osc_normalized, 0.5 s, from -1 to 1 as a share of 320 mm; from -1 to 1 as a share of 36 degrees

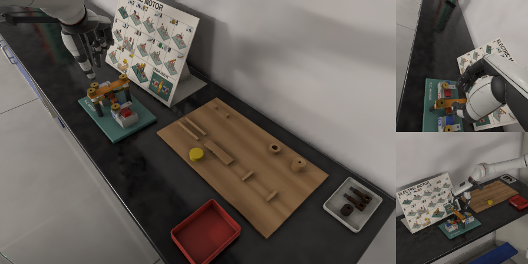R 648 215 187, 3 2 -100, 78 62 3, 38, tips 22 36 176, 34 96 178, 9 96 178, -14 57 94, -31 55 84. Base. Camera 216 -368 606, 60 33 -73, 47 -88 -1

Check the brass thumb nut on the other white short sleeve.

[0.117, -0.047, 0.025, 0.000, -0.007, 0.780, 0.44, 0.000, 0.000, 0.000, 0.000, 0.000, 0.000, 0.000, 0.000, 0.000, 0.000, 0.000, 0.000, 0.000, 0.000, 0.000, 0.000, 0.000, 0.000]
